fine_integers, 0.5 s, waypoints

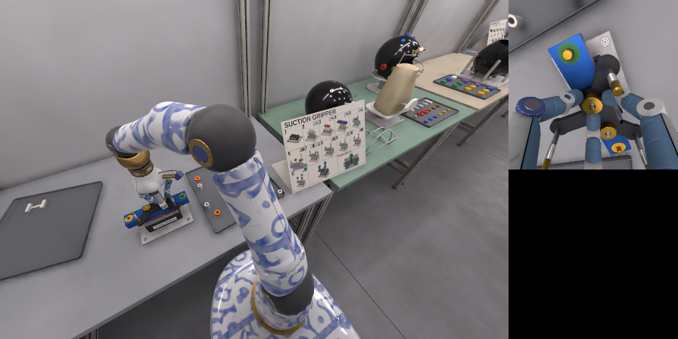R 478 201 119, 0 0 -100, -59 80 0, 23, tips 0 -22 146, 18 10 147, -14 8 147. Base. Head -30 47. Camera 9 111 657, 59 -34 -73, -50 -87 0
47810,20127,11926,9818,-29837,-42,2336,0,-2224,14650,1764,1008,14652,-1423,833,14712,0,0,0,-5244,8192

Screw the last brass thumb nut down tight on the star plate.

47743,20026,11832,-5574,-30920,48,1092,0,-1808,14494,1332,773,14403,-772,448,14388,1,-6,-4,-5241,8194
